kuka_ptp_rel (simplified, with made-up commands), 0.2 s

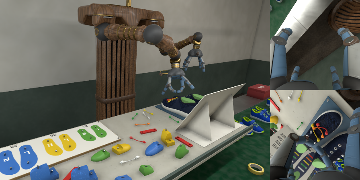R joints -1 93 -110 115 70 -94 35, 499 109 128, 38 -24 -89, 14 97 -20, 13, tips 0 -17 163, 144 0 159, 0 16 163, -145 0 158. L joints -56 -66 101 135 80 -115 97, 267 606 220, 0 0 -100, 0 -100 0, 195, tips 0 110 179, 110 0 179, 0 -110 179, -110 0 179. Torso joints 498. Base. Camera 1336 -947 557, -74 60 -31, 62 79 4

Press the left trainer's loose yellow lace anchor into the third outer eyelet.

R: PTP_REL {A1 4.11, A2 1.71, A3 0.92, A4 2.01, A5 2.23, A6 5.31, A7 -18.67}
R: GRIP(13.4)
L: PTP_REL {A1 -0.18, A2 -0.17, A3 0.52, A4 -0.14, A5 0.47, A6 -0.22, A7 0.05}
SET_torso({t1 -3.7})
